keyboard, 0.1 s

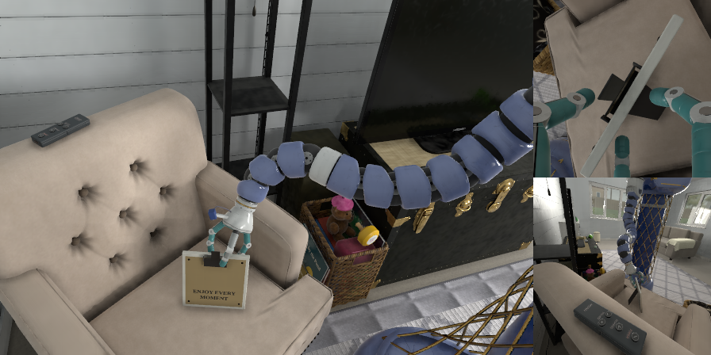R -41 876 692, -32 82 -47, -3 49 87, 68, tips 0 -41 147, 37 21 147, -36 21 147. Camera 1202, 6 64 77, 100 -9 0

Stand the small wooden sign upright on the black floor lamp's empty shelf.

> d4 f2 s1 i2 e2 j3 x12 thumb 0 4 0 index -5 -3 -1 middle 6 -3 -1
